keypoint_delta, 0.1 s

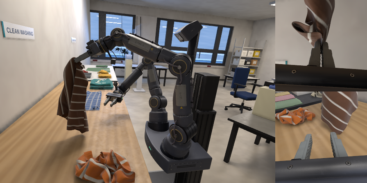R -169 377 958, -27 21 -94, -96 0 28, 36. L -280 77 743, -85 52 -10, 6 -10 -99, 3. Base. Camera 1318, 2 28 96, 100 -7 0

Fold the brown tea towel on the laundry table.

R500500496495499502505500499 L496502513506498475501496465 B500500500
